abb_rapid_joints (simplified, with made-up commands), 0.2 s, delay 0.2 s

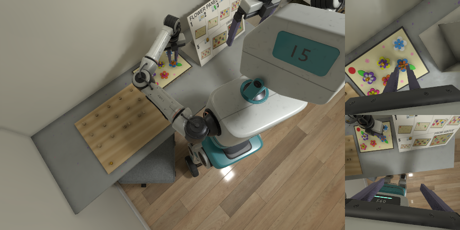R joints 140 25 -81 90 140 -115 81, 290 -93 373, 0 0 -100, 0 -100 0, 128. L joints 88 22 -76 77 -95 102 -135, 534 114 63, 0 0 -100, -16 -99 0, 26. Torso joints 383. Base. Camera -86 390 930, 33 -13 -94, -43 -90 -2
T_ROB_R: MoveAbsJ [139.9,24.7,-80.8,89.7,139.8,-115.0,80.7], v10, fine, tool0;
T_ROB_R: g_MoveTo 128.0;
T_ROB_L: MoveAbsJ [87.8,22.3,-76.3,76.9,-95.0,101.7,-135.1], v10, fine, tool0;
T_ROB_L: g_MoveTo 25.7;
Set_torso [383.1];
Set_base [0.0,0.0,0.0];

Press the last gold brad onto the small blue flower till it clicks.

T_ROB_R: MoveAbsJ [139.7,24.9,-80.8,90.4,139.7,-114.6,80.9], v20, fine, tool0;
T_ROB_L: MoveAbsJ [89.9,38.2,-78.3,96.8,-88.7,101.4,-118.0], v400, fine, tool0;
Set_torso [386.2];
